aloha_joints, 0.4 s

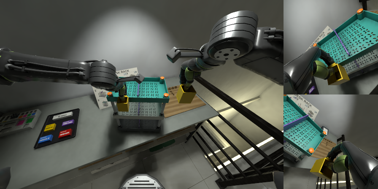R joints 107 48 -72 123 78 -105 68, 421 -183 445, 0 -13 -99, 100 0 0, 5, tips 16 36 124, 23 55 125, 7 56 125, -10 43 56, -22 42 51. L joints 119 36 -107 124 70 -77 93, 447 92 354, 4 -2 -100, -100 -3 -4, 5, tips 15 -34 124, 23 -54 125, 6 -55 125, -10 -43 56, -22 -42 51. Torso joints 472. Base. Head 0 43. Camera 106 -1 686, 73 0 -68, 0 -100 0
[2.085, 0.632, -1.861, 2.169, 1.230, -1.337, 1.631, 0.05, 0.015, -0.034, 0.124, 0.023, -0.054, 0.125, 0.006, -0.055, 0.125, -0.010, -0.043, 0.056, -0.022, -0.042, 0.051, 1.861, 0.837, -1.254, 2.154, 1.357, -1.835, 1.180, 0.05, 0.016, 0.036, 0.124, 0.023, 0.055, 0.125, 0.007, 0.056, 0.125, -0.010, 0.043, 0.056, -0.022, 0.042, 0.051, 0.472, 0.000, 0.000, 0.000, 0.000, 0.749]

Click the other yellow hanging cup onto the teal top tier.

[2.074, 0.624, -1.893, 2.173, 1.199, -1.315, 1.655, 0.00, 0.018, -0.049, 0.119, 0.022, -0.046, 0.122, 0.006, -0.048, 0.122, -0.010, -0.043, 0.056, -0.022, -0.042, 0.051, 1.859, 0.836, -1.256, 2.150, 1.354, -1.832, 1.177, 0.00, 0.018, 0.052, 0.118, 0.021, 0.045, 0.121, 0.006, 0.049, 0.122, -0.010, 0.043, 0.056, -0.021, 0.041, 0.052, 0.473, 0.000, 0.000, 0.000, 0.002, 0.749]
